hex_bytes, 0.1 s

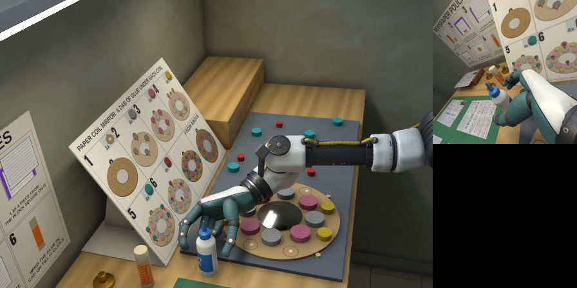R -64 622 641, -29 41 -86, -95 2 33, 67, tips 15 6 124, 24 88 125, 7 88 125, -10 41 64, -22 40 57. Base. Camera 684, -4 53 85, 100 7 0

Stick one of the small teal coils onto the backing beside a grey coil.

8008008008008008004CC80080080080080080080080080080080080080C7FD80E800800800
